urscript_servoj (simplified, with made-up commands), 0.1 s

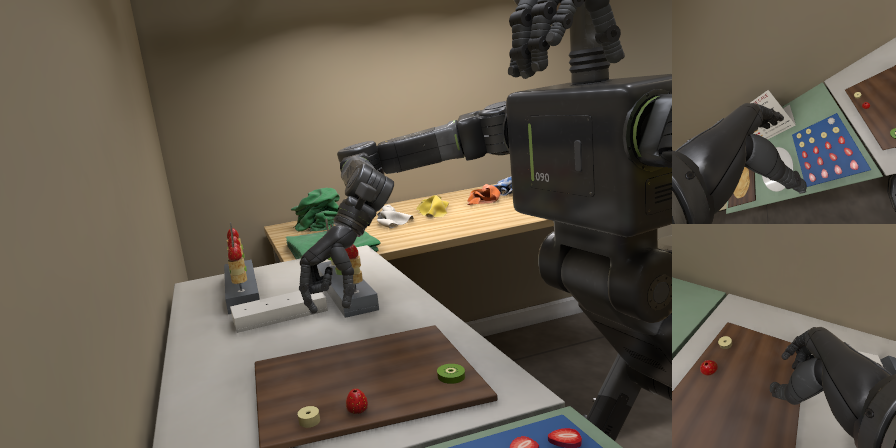R joints 80 40 -87 112 -138 72 -77, 511 -82 129, 11 35 -93, 96 -29 0, 26, tips 14 18 124, 15 75 125, 6 43 74, -10 40 66, -21 39 59. L joints 118 62 -56 104 91 -115 40, 363 328 483, 0 0 -100, -100 1 0, 96, tips 15 12 123, 21 -106 124, 4 -106 125, -13 -107 122, -28 -104 102. Torso joints 337. Base. Camera 785 761 480, -33 -91 -23, -92 37 -13
right: servoj([1.3968, 0.6926, -1.5119, 1.9577, -2.4065, 1.2603, -1.3439])
right: rq_move(185)
right: set_thumb([0.014, 0.018, 0.124])
right: set_index([0.015, 0.075, 0.125])
right: set_middle([0.006, 0.043, 0.074])
right: set_ring([-0.010, 0.040, 0.066])
right: set_little([-0.021, 0.039, 0.059])
left: servoj([2.0514, 1.0845, -0.9762, 1.8141, 1.5929, -2.0122, 0.7021])
left: rq_move(0)
left: set_thumb([0.015, 0.012, 0.123])
left: set_index([0.021, -0.106, 0.124])
left: set_middle([0.004, -0.106, 0.125])
left: set_ring([-0.013, -0.107, 0.122])
left: set_little([-0.028, -0.104, 0.102])
set_torso([0.337])
set_base([0.000, 0.000, 0.0000])

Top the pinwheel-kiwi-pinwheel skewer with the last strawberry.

right: servoj([1.3741, 0.5483, -1.5312, 1.8342, -2.4324, 1.2175, -1.3706])
right: set_thumb([0.015, 0.018, 0.124])
set_base([0.000, 0.000, -0.0002])
